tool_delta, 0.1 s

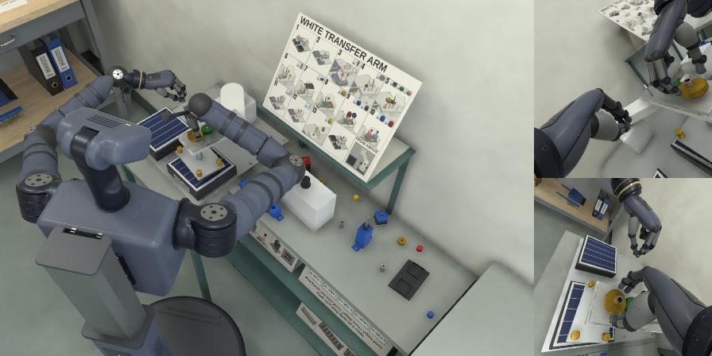R -255 1130 1107, 0 100 0, -35 0 94, 50, tips 15 13 125, 24 78 126, 6 78 125, -10 43 56, -22 41 51. L -314 1115 1247, 51 86 9, -85 52 -14, 0, tips 15 -41 124, 23 -50 125, 7 -50 125, -10 -41 61, -22 -40 55. Base. Camera 2101, -1 78 62, 100 2 0

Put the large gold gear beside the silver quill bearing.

R470479482500500503480t501516498i499491498m501492498r500498507l501498506 L501500500500500500500t500496499i499502499m500502499r500500501l500500500 B500500500
